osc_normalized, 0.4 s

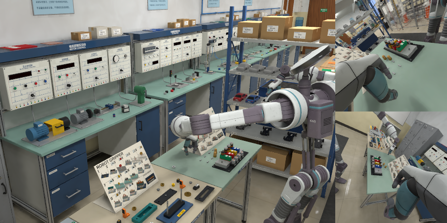R 597 -401 383, 0 0 -100, 17 99 0, 22, tips 24 29 133, 25 88 135, 9 54 92. L 591 435 106, -1 0 -100, -5 100 0, 25, tips 21 -26 154, 22 -89 155, 9 -54 93. Base. Camera -1105 1653 1169, 81 -49 -34, -52 -86 0

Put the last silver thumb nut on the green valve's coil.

[0.000, 0.000, 0.000, 0.000, 0.000, 0.000, 0.63, 0.000, 0.000, 0.000, 0.000, 0.000, 0.000, 0.000, 0.000, 0.000, 0.076, 0.527, -0.268, 0.002, 0.008, 0.108, 0.59, 0.000, 0.000, 0.000, 0.000, 0.000, 0.000, 0.000, 0.000, 0.000, 0.000, 0.000, 0.000]
